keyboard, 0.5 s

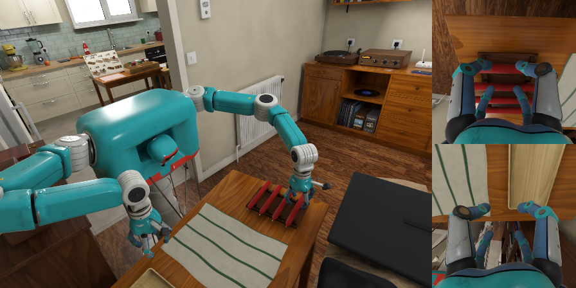R -246 589 449, 0 100 0, -99 0 -12, 63, tips 0 -38 123, 38 0 123, 0 38 123, -38 0 123. L 256 686 669, 0 100 0, 17 0 -99, 56, tips 0 35 123, 34 0 123, 0 -34 123, -34 0 123. Base. Camera 758, -5 51 86, 100 10 0

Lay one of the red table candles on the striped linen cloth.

L> a2 f39 w3 e1 x1
